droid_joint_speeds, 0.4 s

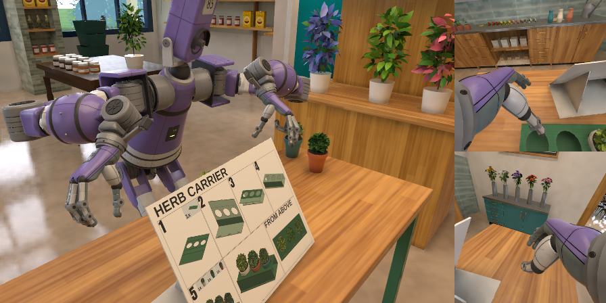R joints 127 86 -86 117 44 -96 118, 495 -493 201, 45 -9 -89, 7 -99 13, 39, tips 15 20 124, 21 74 125, 4 74 125, -13 75 121. L joints 114 41 -63 131 59 -97 110, 484 49 216, 11 -44 -89, -94 -34 5, 96, tips 15 10 124, 24 -103 125, 6 -104 126, -10 -40 66. Torso joints 360. Base. Camera 1073 -724 588, -65 64 -40, 70 71 1

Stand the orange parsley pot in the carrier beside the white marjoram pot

[0.00, 0.00, 0.00, 0.00, 0.00, 0.00, 0.00, 0.59, 0.000, 0.000, 0.000, 0.000, 0.000, 0.000, 0.000, 0.000, 0.000, 0.000, 0.000, 0.000, -0.08, 0.62, 0.16, 0.04, 0.14, 0.12, -0.16, 0.00, 0.000, 0.000, 0.000, 0.000, 0.000, 0.000, 0.000, 0.000, 0.000, 0.000, 0.000, 0.000, 0.001, 0.000, 0.000, 0.000]
